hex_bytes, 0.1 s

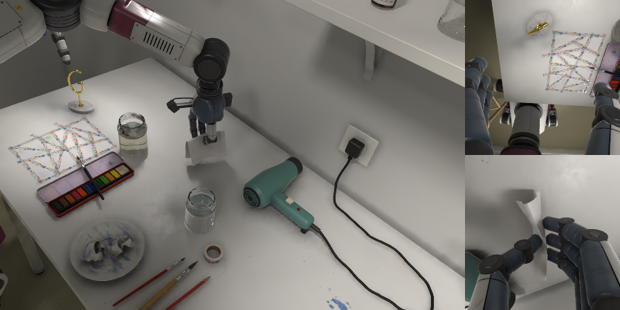R 12 654 751, 1 100 7, -36 -6 93, 2, tips 0 -9 143, 23 9 145, 0 11 146, -23 7 145. L -388 510 876, 0 100 0, 72 0 -70, 126, tips 0 76 145, 23 -74 147, 0 -74 147, -23 -74 147. Camera 1481, 9 68 73, 99 -13 0

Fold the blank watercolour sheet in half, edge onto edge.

7FB8058027CE7CD9C7FFF800800800800800800800800800800800800800800800800800800000800800800800800800800800800800800800
